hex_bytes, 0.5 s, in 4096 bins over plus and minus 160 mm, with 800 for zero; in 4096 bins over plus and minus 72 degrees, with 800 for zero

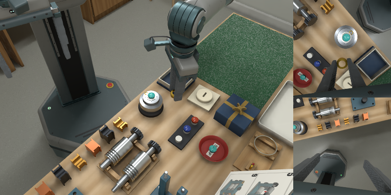R -259 430 452, 0 100 0, -89 0 -47, 128. L 91 610 508, 0 100 0, -25 0 97, 31. Base. Camera 698, 0 78 62, 100 0 0

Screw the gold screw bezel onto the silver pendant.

801805801800800800000AEA90181B7FD80475CFFF800800800
